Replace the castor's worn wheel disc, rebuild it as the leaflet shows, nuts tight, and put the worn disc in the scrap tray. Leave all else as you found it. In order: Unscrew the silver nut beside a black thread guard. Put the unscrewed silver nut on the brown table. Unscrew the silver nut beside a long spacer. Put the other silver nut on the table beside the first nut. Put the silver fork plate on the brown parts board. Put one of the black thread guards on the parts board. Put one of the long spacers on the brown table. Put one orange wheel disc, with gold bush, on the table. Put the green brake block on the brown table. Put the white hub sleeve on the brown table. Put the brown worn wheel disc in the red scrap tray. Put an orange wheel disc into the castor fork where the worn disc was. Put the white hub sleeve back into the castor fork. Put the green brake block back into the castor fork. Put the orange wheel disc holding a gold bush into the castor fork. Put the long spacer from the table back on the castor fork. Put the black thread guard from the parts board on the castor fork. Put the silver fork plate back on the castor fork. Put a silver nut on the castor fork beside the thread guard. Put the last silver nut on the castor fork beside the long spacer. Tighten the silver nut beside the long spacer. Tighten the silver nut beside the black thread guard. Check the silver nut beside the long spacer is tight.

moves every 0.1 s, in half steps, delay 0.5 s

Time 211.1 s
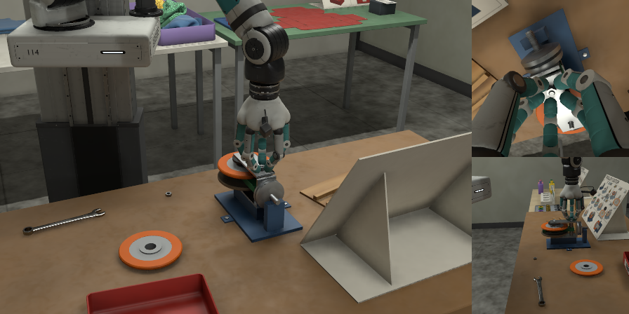C526 R516634512501600501442500581023t500482646i522493647m514518646r490515647l483494646e454502554

R498498502498512500500i498501500
R494502501498532502500i498501500m498498500
R494504501500558500500i497501500
R496502501500584500500
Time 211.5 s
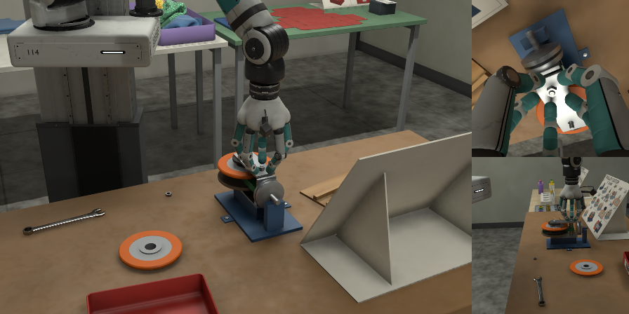C526 R516634512501600501442500581034t500476646i527491647m517522646r486519647l477493646e454501554

R498498502500600500500i499500500
R498498502500606500500
R498498502500608500500m500499501
R498496502500608500500
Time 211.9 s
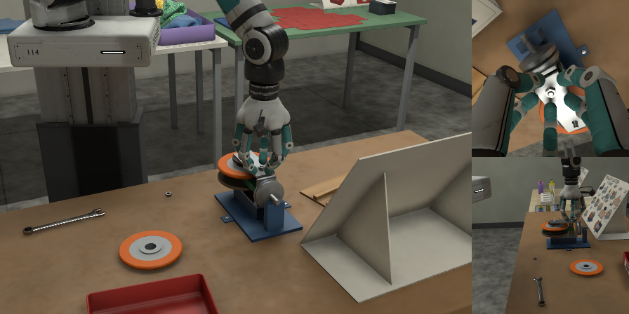C526 R515635512500600500463500593033t500476646i524492647m515521646r486520647l477493646e454502554

R498496502500608498500
R498498502500608498500
R498498502500608500500
R498498502500608500500
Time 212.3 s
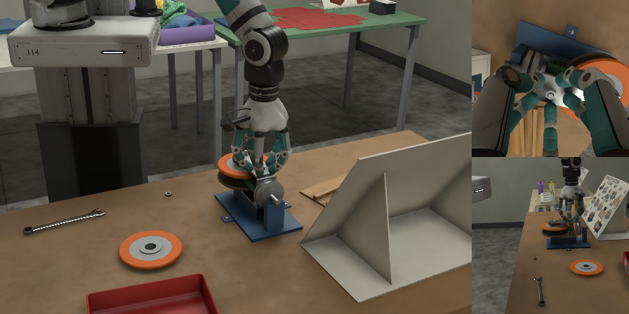C526 R515635512500600500538500593033t500476646i523492647m515520646r486519647l477493646e454502554

R498498502500608500500
R498498502500608500500
R498498502500606500500
R499498504500606500500
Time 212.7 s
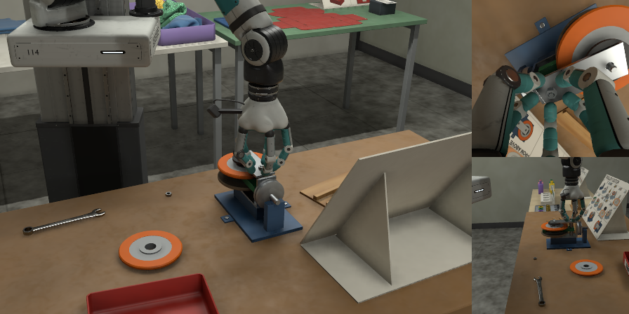C526 R515635512500600500593500537032t500476646i523492647m515520647r486519647l477493646e454502554

R499498504500608498500
R498498502500608498500
R496496501500608500500
R498496502500608500500
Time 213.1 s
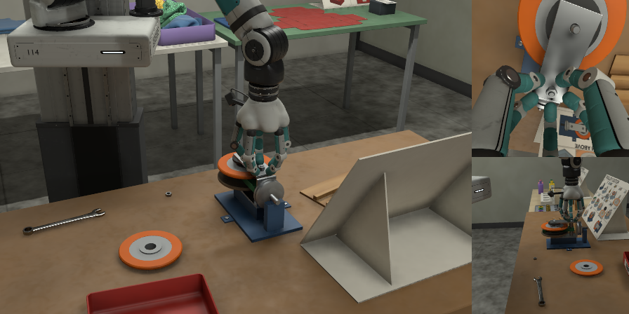C526 R515635512500600500591500460032t500476646i523492647m515520647r486519647l477493646e454502554

R500498502500606500500
R498500502500606500500
R496500501500608498500
R496498501500608498500
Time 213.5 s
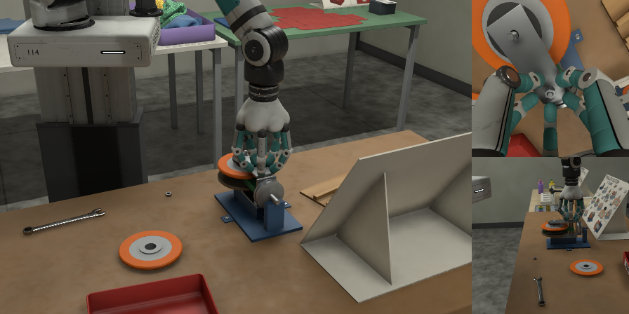C526 R515635512500600500534500406032t500476646i523492647m515519647r486519647l477493646e454502554

R498498502500608500500
R497498504500608500500
R497498506500608500500m499500499
R497498506500608500500m496501499
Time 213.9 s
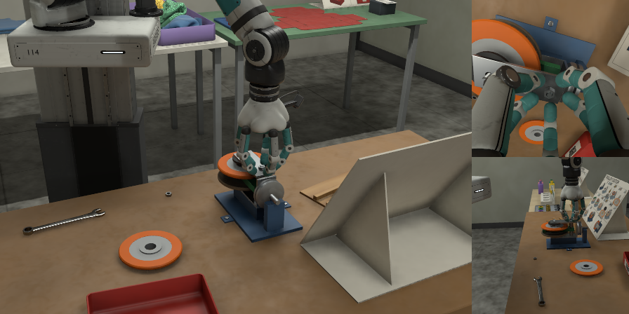C526 R515635512500600500457500410032t500476646i523492646m515519647r486519647l477493646e454502554

R499496504500598500500m496500498r499494498
R501496504500576500500m499500499r499493498
R503498505500550498500m500499500r496490498
R503496505500524498500m500500501r494488498
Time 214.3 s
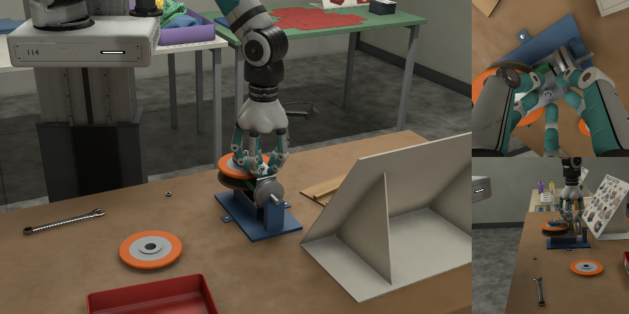C526 R515635511500600500405500468036t500476646i523492646m517520647r487524648l477493646e454502554

Rr491486498
Rr489485498
Rr488484498
Rr487482498
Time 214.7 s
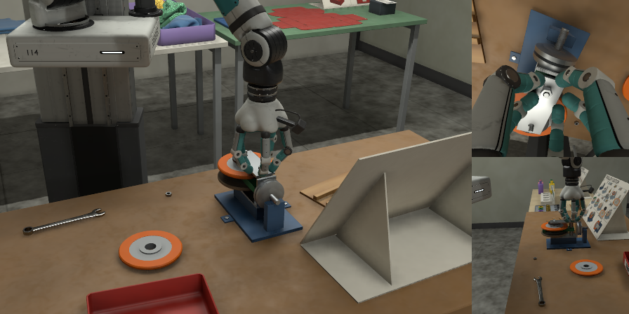C526 R514635511500600500403500524037t500476646i523492646m514520646r495530647l477493646e454502554

R505492505r486481498
R505490507r485480497
R507490507r485479497
Rt500503500i497501500m498497500r490485499l502501500
Rt500502499i497501499m498497498r492488498l503501499
R509498505t500505498i492503497m495493496r496484496l508502497
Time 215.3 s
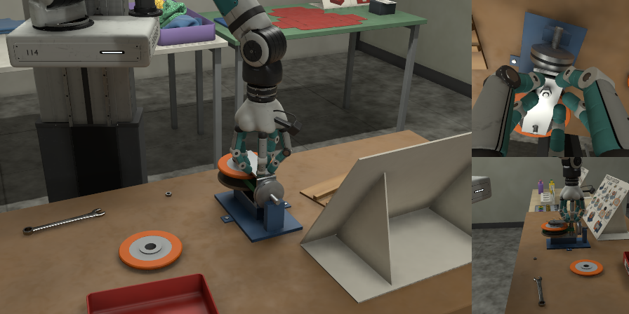C526 R514635511499600500404499527036t500476646i523492646m514520647r495529646l477493646e454502554

Rt500506498i491503496m495492496r497482495l509503496
R507498505t500505498m496494497l507502497
R508498503r496481496
Rt500502499
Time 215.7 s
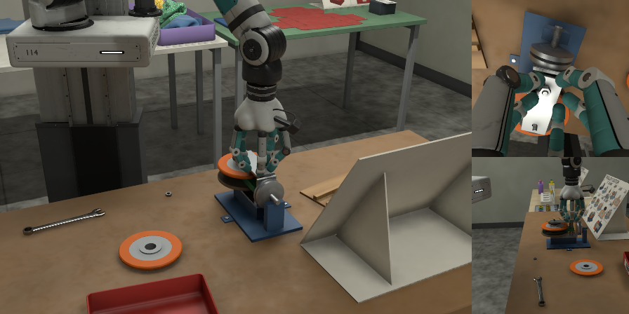C526 R514634511499600500404499527033t500477646i522493647m513519647r495528647l478493646e454501554

Rt500501500i501500500m500500501r494482496l501500500
Rr494481496
Rt500500501i500500501r498490498
R504496503t500500499i499500500m500500499r500499500l500500499
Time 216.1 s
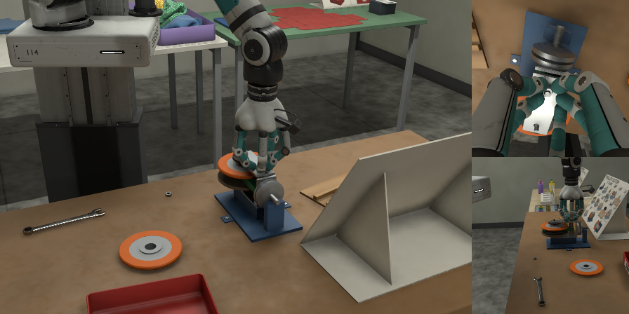C526 R514635512499600500404499527024t500483644i513495643m508511643r498529646l486495643e454502554

R502494502i500500499r499500500
R500490502498500498500t500499499i501500499m501501499r499500500l499500500
R500486502t500500501i499500500m500500499r499498500l500500501
R499486504t500497501i503499501m502503501r496497500l497499501
R499490504t500496502i507498503m504506503r493494500l494498502
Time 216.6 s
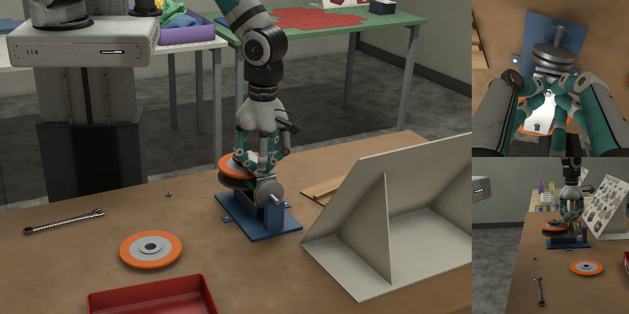C526 R515635512499600500404499527024t500483644i513496643m508511643r498530646l486495643e454502554

Rt500495502i508498503m505507504r493494500l493498502
Rt500496502i507498503r493494500l495498502
Rm503504502r495496500l497499502
Rl498499501
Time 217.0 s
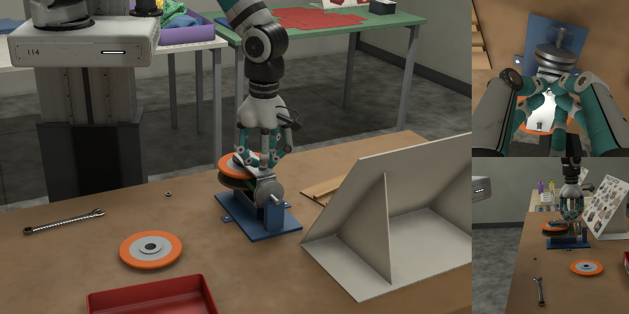C526 R515633512500600500404500527025t500482644i513495643m508511642r497529647l485495643e453501555

Rt500503500i498500501m499499501r500496500l501500501
R496500501t500502499i498500499m499499499r500497499l502500499
R496504501t500505498i493502497m496494497r503493497l507502497
R498506502t500501500i498501500m499498500r501498500l502501500
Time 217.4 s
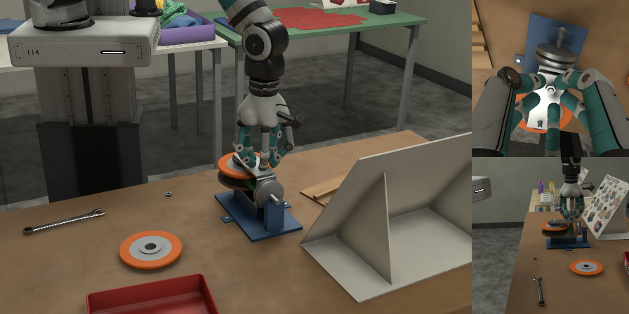C526 R516632512500600500404500527031t500477646i522493646m513518646r488522647l478493646e453500555

R498506502t500501500i499501500m499499500r501499500l501501500
R498506502t500503499i495502498m497496498r503496498l504502498
R496504501t500499501i501500501m501501501r499501501l498500501
Rt500501499i498501499m499498499r501498499l502500499
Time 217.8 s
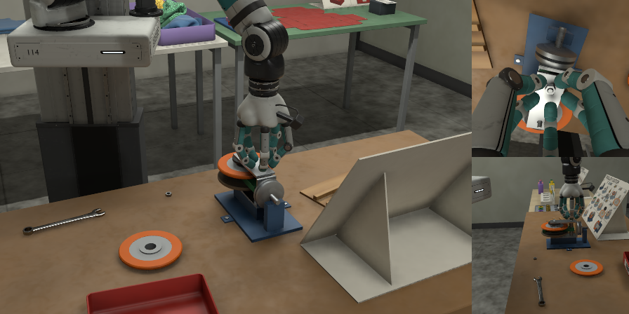C526 R515633512500600500404500527026t500479646i519493645m512517645r487517646l480493645e453501555

R498500502t500498501i503499502m502503502r498502502l497499502
Rm501502501r499501501l499499501
hold
R498496502
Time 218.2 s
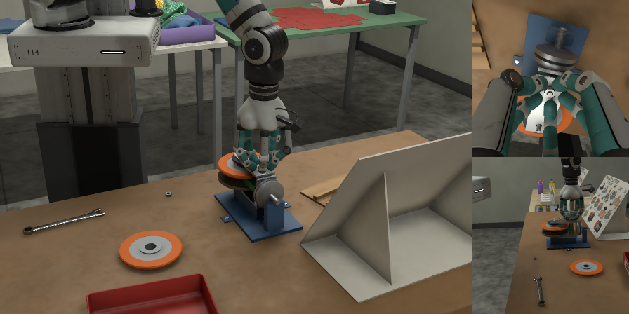C526 R515635512500600500404500527020t500482645i516495645m510514645r489514645l483495645e454502554

hold
hold
Rt500501500i499500500r501500500
Rt500504500i495501500m498497500r503497500l504501500
hold
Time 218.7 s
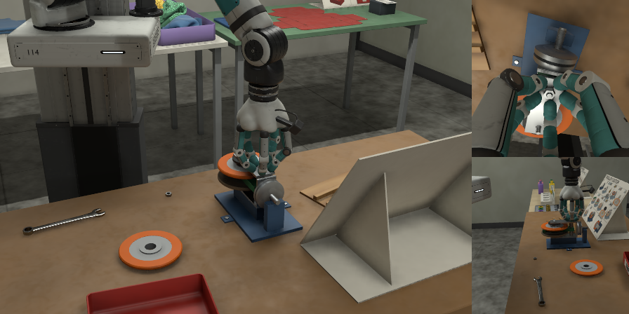C526 R515635512500600500404500527024t500480646i519494647m512516646r488516646l481494646e454502554

Rt500504500i495502500m498497500r503496500l504502500
Rt500504500i495502500m498497500r503496500l504502500
Rt500504500i495502500m498497500r503496500l504502500
Ri494502499m497496500r503496500l505501500
R498498502t500499500i499500499m497496500r500500499l500500499
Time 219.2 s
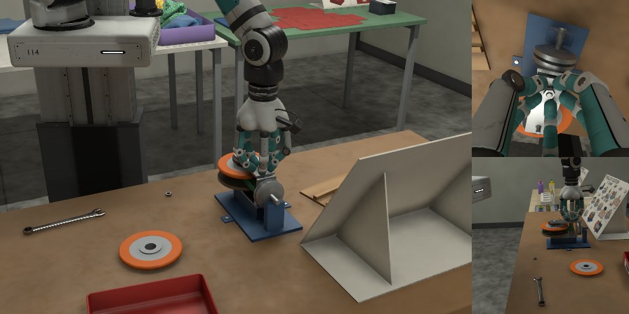C526 R515635512500600500404500527019t500483646i516495647m511515646r490514646l484494646e454502554

R498500502500498500500m497496500r500500499l499500499
R498500502500480500500t500503498i494502497m499498498r503495497l505501497
R498498502500458500500t500507497i489503495m496494495r506491496l510503496
R499498504500428500500t500508497i489504495r507491495l511504495
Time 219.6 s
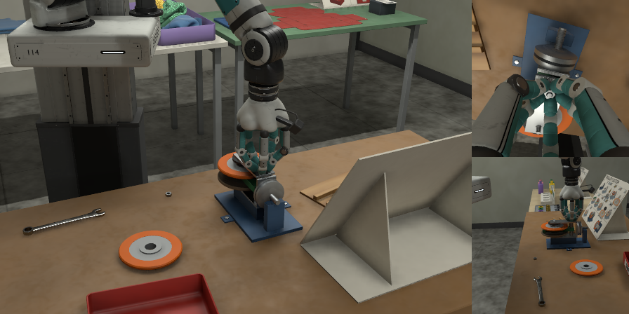C526 R515635512500600500404500527012t500486647i512496648m508511647r492511648l486496647e454502554

R499498504500406500500
R498498502500396500500i488503494m496493496r507492494
R498498502500392500500i487502493m495492495r508491494l510504495
R498498502500392500500
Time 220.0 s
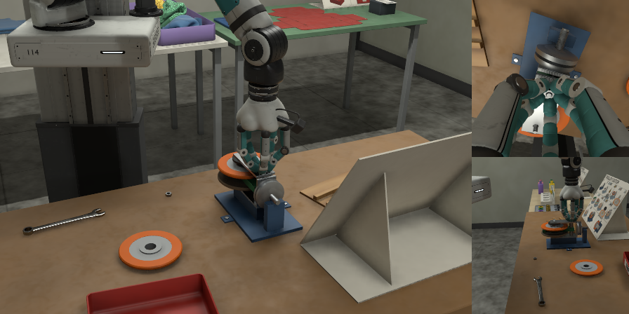C526 R515635512500600500401500512010t500486646i512497647m507510646r492510647l487495647e454502554

R498498502500392500500t500507496
R498498502500392500500l510504494
R498498502500392500500
R496498501500392500500
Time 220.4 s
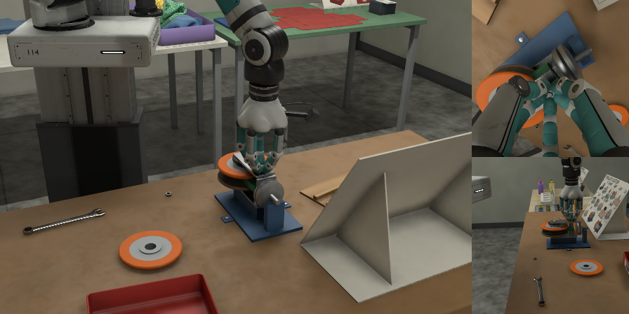C526 R515635512500600500419500442009t500487647i512497648m507510646r492510647l487496647e454502554

R496498501500392500500
R496498501498392500500m496493496
R498498502498392500500
R498498502500392500500
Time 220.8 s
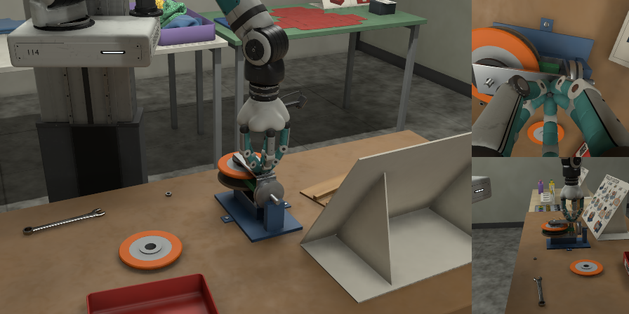C526 R516635512500600500485500401009t500487647i512497648m507510646r493510647l487496647e454502554

R498498500500394502500i486504492
R496498499500394500500
R498498500500392500500
R498498500498392500500m496495497
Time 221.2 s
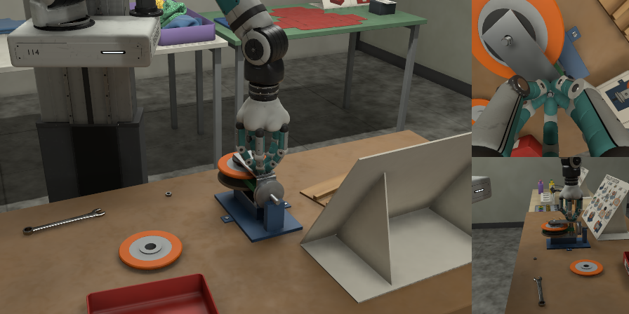C526 R515635512501600500561499421009t500487647i512496648m508510646r493510647l488496647e454501554

R498498500498392500500
R498500500498392500500
R498500500500392500500t501506497m495493496r508491493
R498500500500392500500t501506497m496494496l509503495
